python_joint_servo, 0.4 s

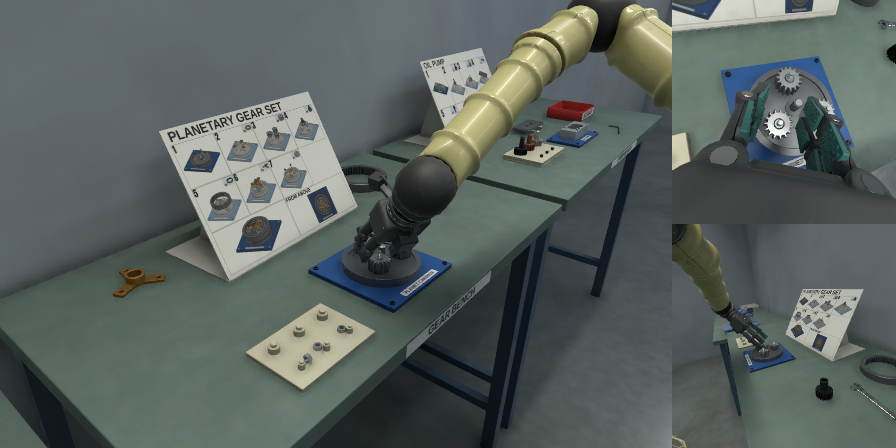R joints 120 26 59 119 71 86 125, 723 -84 77, 55 -38 -74, -56 -83 1, 47. Torso joints 537. Base. Camera 292 634 530, 53 -72 -44, -81 -59 0
arm.servo_j([2.103, 0.452, 1.028, 2.074, 1.237, 1.502, 2.190])
arm.gripper.move(0.047)
torso.move(0.537)
base.move(0.000, 0.000, 0.000)

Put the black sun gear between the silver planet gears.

arm.servo_j([2.168, 0.551, 1.028, 2.093, 1.252, 1.472, 2.070])
